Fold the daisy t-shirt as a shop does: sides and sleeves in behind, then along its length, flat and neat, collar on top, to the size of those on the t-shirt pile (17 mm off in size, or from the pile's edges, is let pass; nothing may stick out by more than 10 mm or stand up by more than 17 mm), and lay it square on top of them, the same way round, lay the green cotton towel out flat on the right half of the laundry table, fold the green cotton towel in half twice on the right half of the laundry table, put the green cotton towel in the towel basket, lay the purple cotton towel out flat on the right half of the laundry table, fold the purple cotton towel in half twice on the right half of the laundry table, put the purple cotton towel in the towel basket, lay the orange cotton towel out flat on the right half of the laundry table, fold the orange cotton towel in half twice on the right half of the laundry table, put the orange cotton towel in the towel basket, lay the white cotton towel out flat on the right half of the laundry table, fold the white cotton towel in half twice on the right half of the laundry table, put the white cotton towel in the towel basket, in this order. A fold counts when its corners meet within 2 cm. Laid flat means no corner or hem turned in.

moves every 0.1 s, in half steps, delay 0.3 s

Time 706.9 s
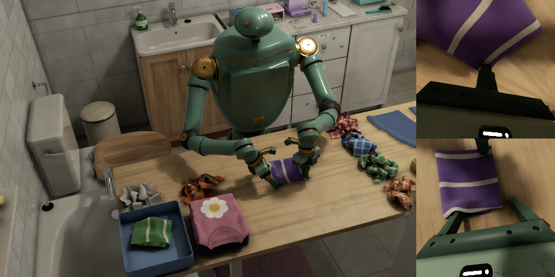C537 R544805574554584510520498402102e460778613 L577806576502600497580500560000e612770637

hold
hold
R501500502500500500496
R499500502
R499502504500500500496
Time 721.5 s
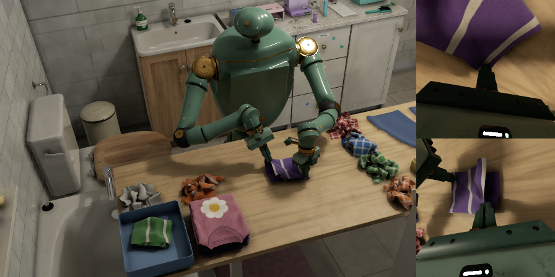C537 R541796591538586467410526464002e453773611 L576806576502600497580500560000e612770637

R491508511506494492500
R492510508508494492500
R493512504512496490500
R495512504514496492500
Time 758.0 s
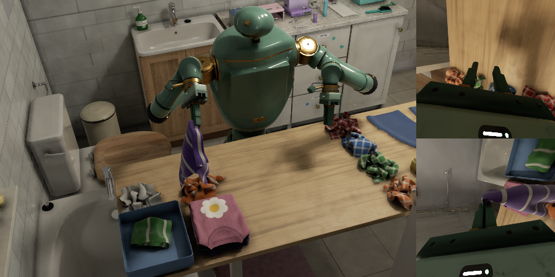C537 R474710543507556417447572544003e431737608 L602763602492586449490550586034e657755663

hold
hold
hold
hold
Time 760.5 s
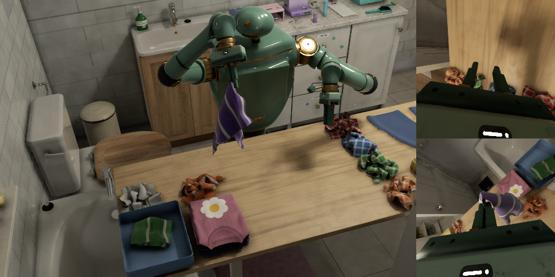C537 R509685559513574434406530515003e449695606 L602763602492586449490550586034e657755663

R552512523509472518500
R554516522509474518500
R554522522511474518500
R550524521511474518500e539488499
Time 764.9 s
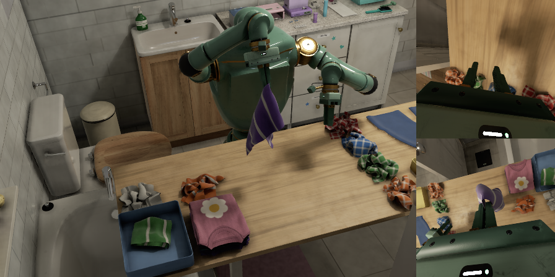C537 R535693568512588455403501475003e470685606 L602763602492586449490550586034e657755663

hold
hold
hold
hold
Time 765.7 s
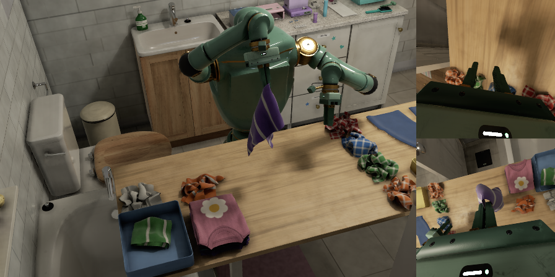C537 R535693568512588455403501475003e470685606 L602763602492586449490550586034e657755663

hold
hold
hold
hold
hold
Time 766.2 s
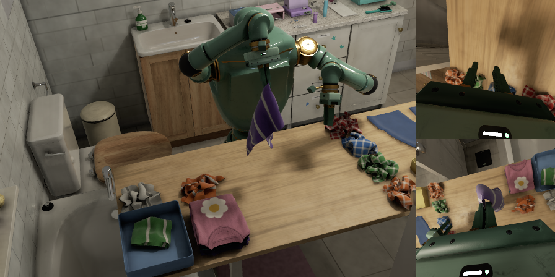C537 R535693568512588455403501475003e470685606 L602763602492586449490550586034e657755663

hold
R500460500
R502442499
R505528503
R503616503e463570456
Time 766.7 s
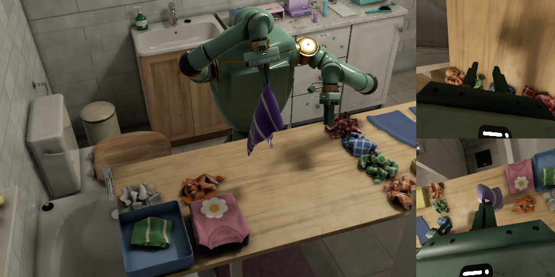C537 R535693568512588455403501475003e470685606 L602763602492586449490550586034e657755663

R501536502e492522486
R504392507e545434541
R507408517e528434542
R503554512e470520488
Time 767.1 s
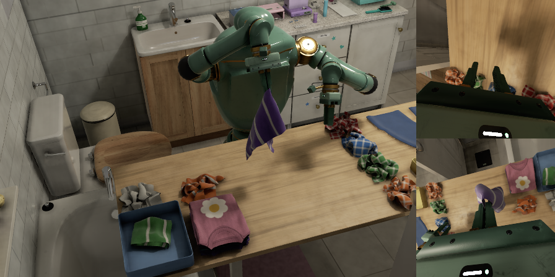C537 R535701568512588454403500475003e468688604 L602763602492586449490550586034e657755663

R493622496e449564460
R490502494e494500502
R496384507e539434543
R503446512e517472518
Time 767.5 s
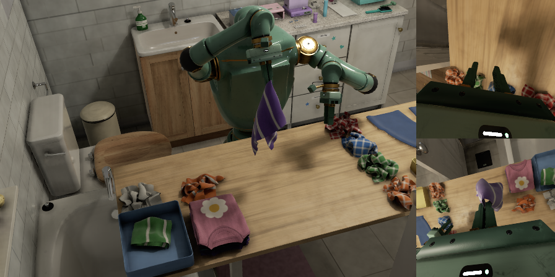C537 R536696570512588454403500475003e470683608 L602763603492586449490550586034e657755664

R503568495e478540473
R497572480e480540472
R496502493e501502498
R501472510
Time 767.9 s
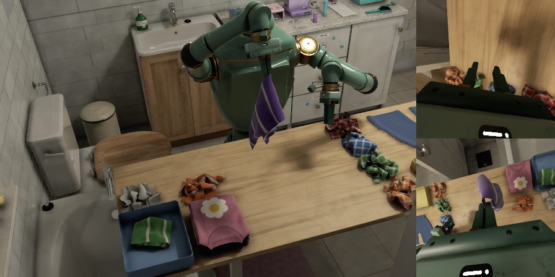C537 R536690570512588454403500475003e471680610 L602763603492585449490551586034e657755663

hold
hold
hold
hold
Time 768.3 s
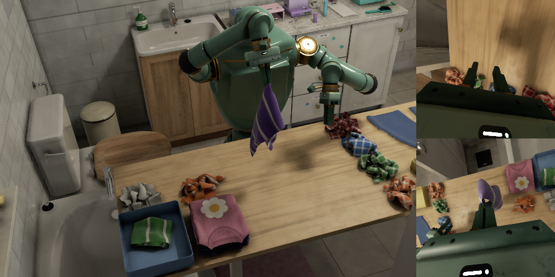C537 R536693569513588454403501475003e469683607 L602763603492586449490550586034e657755663

hold
hold
hold
hold
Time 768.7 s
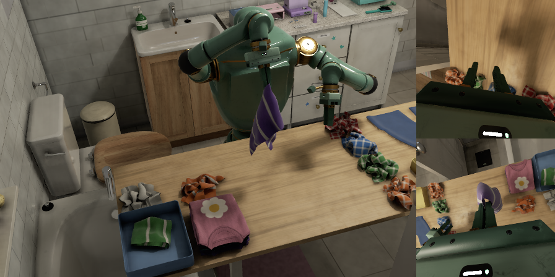C537 R535693568512588455403501475003e469683607 L602763602492586449490550586034e657755663

hold
hold
hold
hold
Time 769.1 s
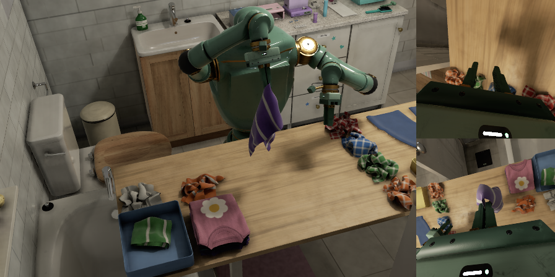C537 R535693568512588455403501475003e469684607 L602763602492586449490550586034e657755663

hold
hold
hold
hold
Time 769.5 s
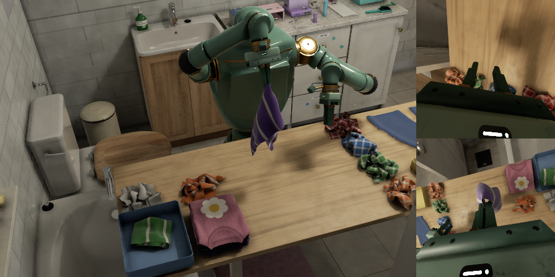C537 R535693568512588455403501475003e469684607 L602763602492586449490550586034e657755663

hold
hold
hold
hold
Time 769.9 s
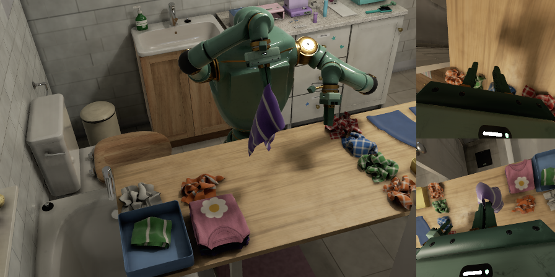C537 R535693568512588455403501475003e469684607 L602763602492586449490550586034e657755663

hold
hold
hold
hold
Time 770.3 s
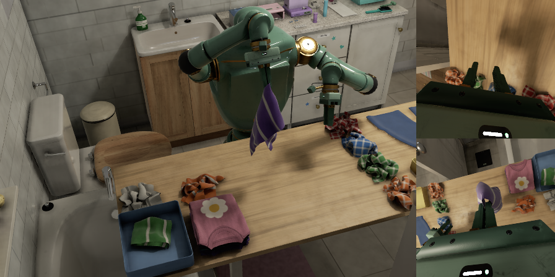C537 R535693568512588455403501475003e469684607 L602763602492586449490550586034e657755663

hold
hold
hold
hold
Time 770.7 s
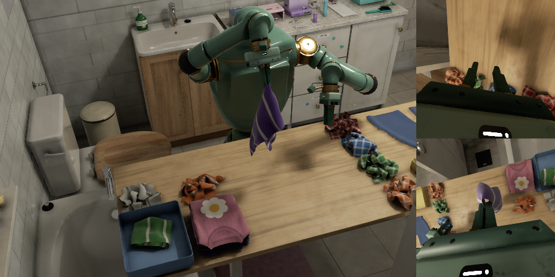C537 R535693568512588455403501475003e469684607 L602763602492586449490550586034e657755663

hold
hold
hold
hold
hold
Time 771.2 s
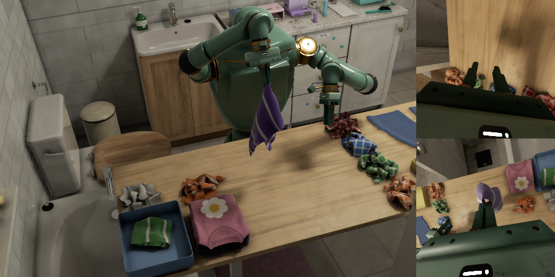C537 R535693568512588455403501475003e469684607 L602763602492586449490550586034e657755663

hold
hold
hold
hold
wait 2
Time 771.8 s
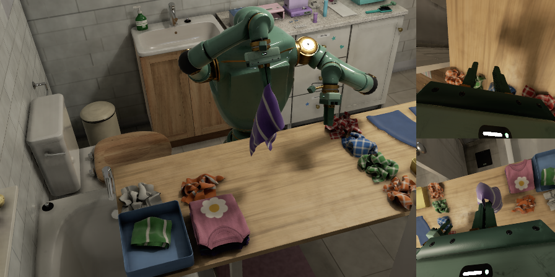C537 R535693568512588455403501475003e469684607 L602763602492586449490550586034e657755663

hold
hold
hold
hold
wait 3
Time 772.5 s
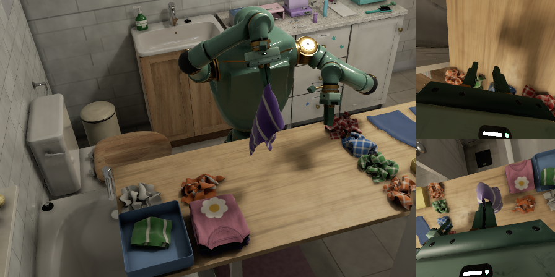C537 R535693568512588455403501475003e469684607 L602763602492586449490550586034e657755663

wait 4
R498498501497494505500 L496498501501500502506
R496498501493486510500 L492498502502498506500
R498498499490478515500 L488498503505496509500
R498498499488474518500 L487498504505496511500
R497500497487472520500 L484498502506496513500
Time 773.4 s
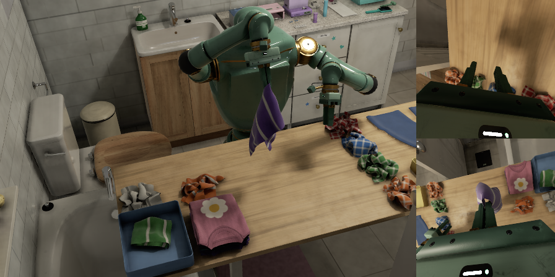C537 R535693568512588454404498472003e469684607 L601763602491586449489550586040e657755663

R497498497487472520500 L482498503504496513500
R495498497487472520500 L482498501504496513500
R497498497487472520500e495506497 L482498503506496513500
R496498495487470520500 L484498502505496511500
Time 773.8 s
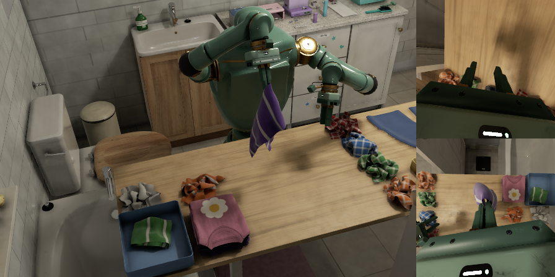C537 R535693567509585447414480453003e470686606 L598763603484587453482545588040e657755662

R497496497487470520500 L482498503505496511500
R497498497487472520500 L480500502506496513500
R499498496487472520500e493506498 L482500501504496513500
R496498495487472520500 L482500501504494513500
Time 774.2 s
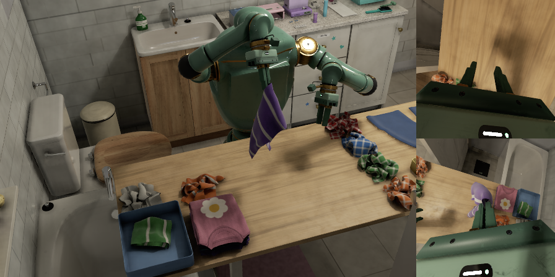C537 R534693566509581442430463438003e469688604 L594762603478587455475539589040e656755661

R495496497487472520500 L481498499505496511500
R497498497488472522500 L481498499505496511500
R497498497486474523500 L481498499504494513500
R499498496486476525500e496502499 L481498497502494514500e489520497
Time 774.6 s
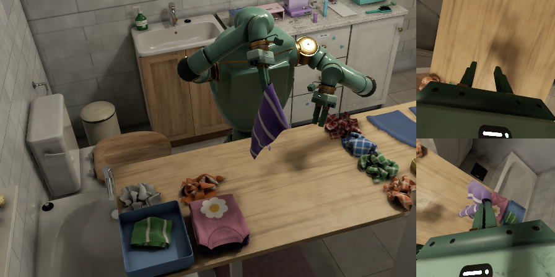C537 R534692565510577437448450431003e468689604 L590763603472586457469534589040e655756660

R499496496487478527500 L479498498500494515500
R499496496487478529500 L477496498500492515500
R499498498487478529500e498500501 L477496498500492515500
R497498497487478527500e493494504 L479496498500492515500
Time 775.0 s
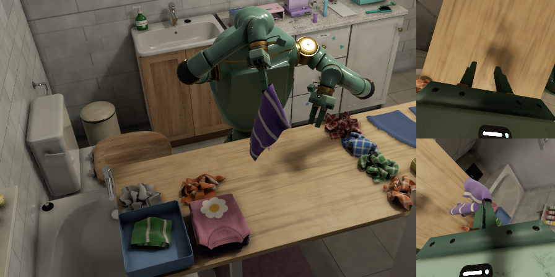C537 R533692564509572431472436429003e467691603 L586762602466584458463529588040e653758659

R496498495487478527500 L479494498500492515500
R496496495487478527500 L478494496502494514500
R496496495487480529500 L478496496502494514500
R497498497487480529500e494502500 L478496496500492515500
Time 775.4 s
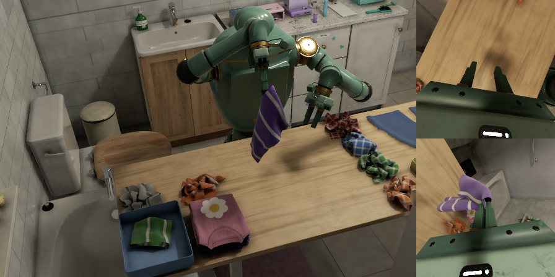C537 R533692563506567426498426433003e467691603 L582762602459580456454524586040e651762659

R497498497485478529500 L476494496500492515500
R497496497487478527500 L476494496500492515500
R498498494487478527500 L476496496500492515500
R498500494487480527500 L476496496500492515500
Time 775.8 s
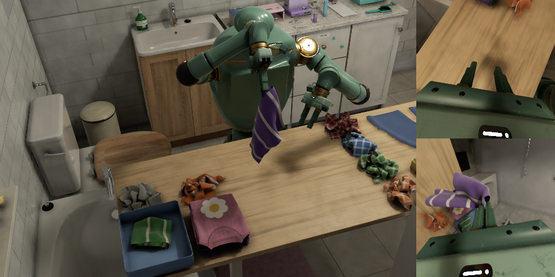C537 R532691561505561421524423442003e466692602 L577761601453576455448518583040e649764658

R499498496487480529500e495512495 L476496496499494513500
R498496499488482530500 L478498496499494511500e480524495
R498494499488486532500e501496502 L478498496497492511500
R499498498489488534500 L480496495495492512500
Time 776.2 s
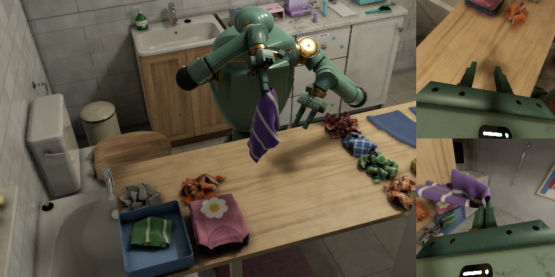C537 R532691560506554416548425455003e466696600 L572760600448571452441511580040e646768657

R499496498489488534500e503492503 L479496498494492510500
R499498498489488534500e497490505 L479496498494492510500
R498498499489486534500 L478498496494492510500
R498498499491486534500 L479498493494492510500
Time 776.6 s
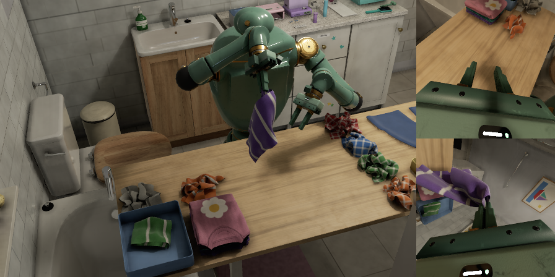C537 R532691559502548412572439468003e466696600 L567760598445565447436508576040e640774657

R499498498490488532500 L480500495494492510500
R502498499488488532500 L481498497494492510500
R500498500489488534500e495494504 L479498498495492512500
R499498498489488534500 L478498496495492512500
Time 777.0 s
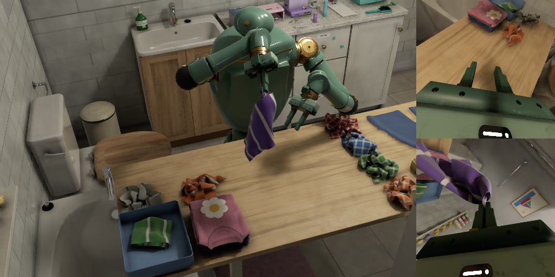C537 R532690559500542409586455478003e466696601 L563759597444559442431506573040e637777657

R497496497489488534500 L480498495494492510500
R497496497488488532500 L480498495494492510500
R498496499490488532500 L480498495496492509500
R500498500492490525500 L484496496496492507500
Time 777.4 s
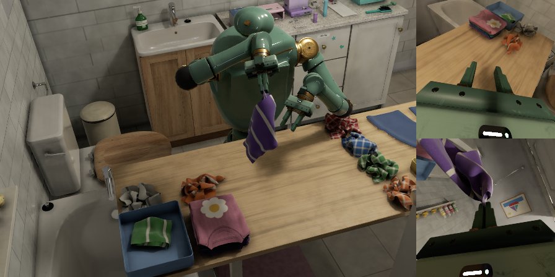C537 R532690558498535406597477489003e465696601 L558759596443553437427503568040e632782658

R500498500495494518500 L487496499497496505500
R500500500496496509500 L494498502499498502500
R501500502
hold
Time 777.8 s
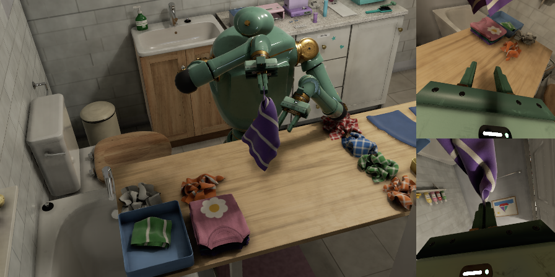C537 R531690558499528404600497498003e465699599 L555759595444547432423500564040e627786659

hold
hold
hold
hold
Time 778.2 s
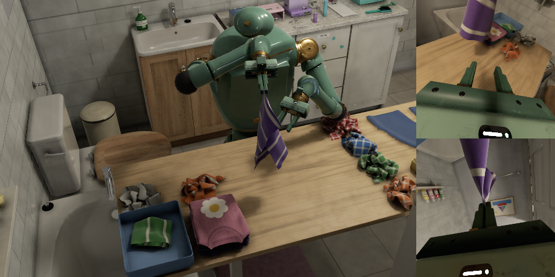C537 R532690558499527404600500499003e465700599 L554759595444547432423500563040e626787659

hold
hold
hold
hold
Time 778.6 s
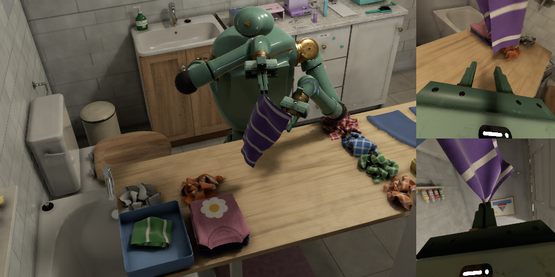C537 R532690558499527404600500499003e465700599 L554759595444547432423500563040e626787659

hold
hold
hold
hold
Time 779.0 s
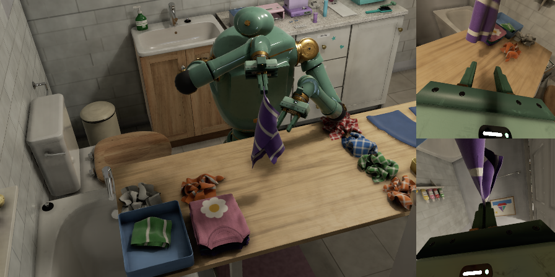C537 R532690558499527404600500499003e465700599 L554759595444547432423500563040e626787659

hold
hold
hold
hold
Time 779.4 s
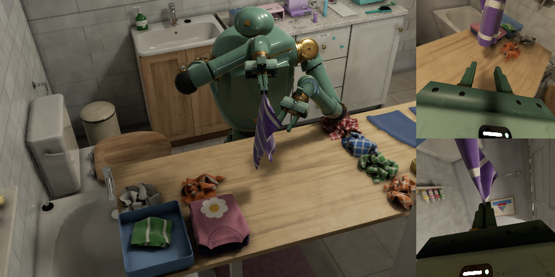C537 R532690558499527404600500499003e465700599 L554759595444547432423500563040e626787659

hold
hold
hold
hold
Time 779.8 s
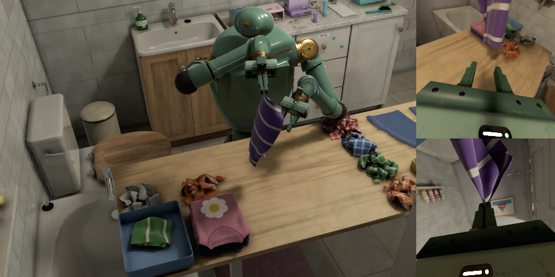C537 R532690558499527404600500499003e465700599 L554759595444547432423500563040e626787659

hold
hold
hold
hold
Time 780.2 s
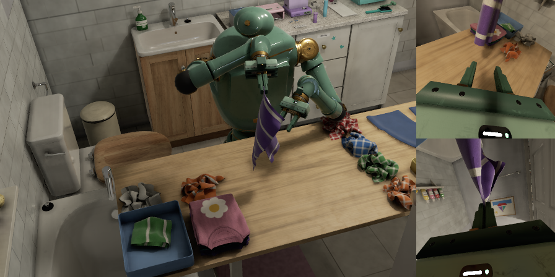C537 R532690558499527404600500499003e465700599 L554759595444547432423500563040e626787659

hold
hold
hold
hold
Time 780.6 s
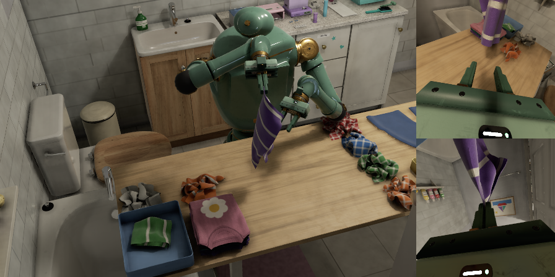C537 R532690558499527404600500499003e465700599 L554759595444547432423500563040e626787659

hold
hold
hold
hold
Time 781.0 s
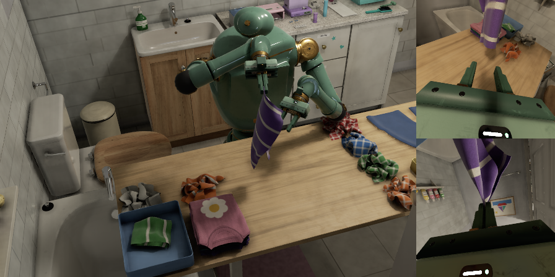C537 R532690558499527404600500499003e465700599 L554759595444547432423500563040e626787659

hold
hold
hold
hold
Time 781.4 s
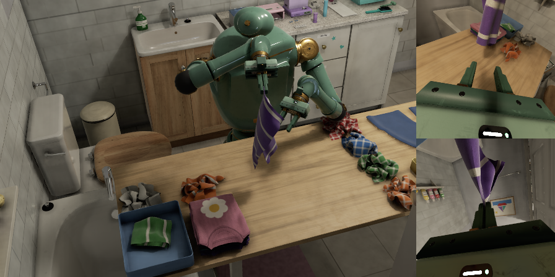C537 R532690558499527404600500499003e465700599 L554759595444547432423500563040e626787659

hold
hold
hold
hold
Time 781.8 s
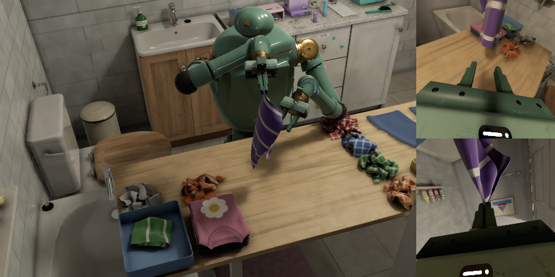C537 R532690558499527404600500499003e465700599 L554759595444547432423500563040e626787659

hold
hold
hold
hold
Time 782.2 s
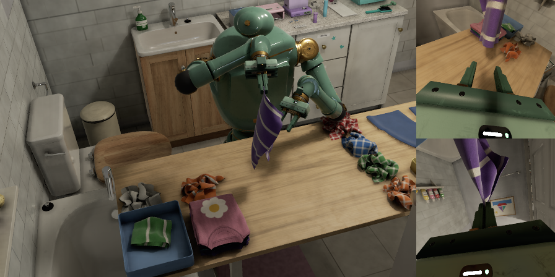C537 R532690558499527404600500499003e465700599 L554759595444547432423500563040e626787659

hold
hold
hold
hold
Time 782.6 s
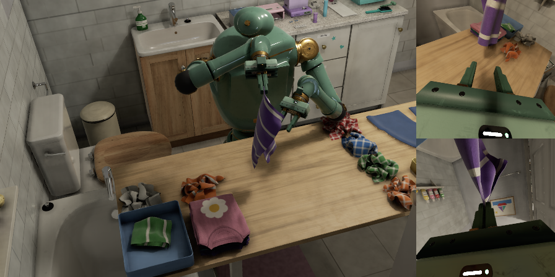C537 R532690558499527404600500499003e465700599 L554759595444547432423500563040e626787659

hold
hold
hold
hold
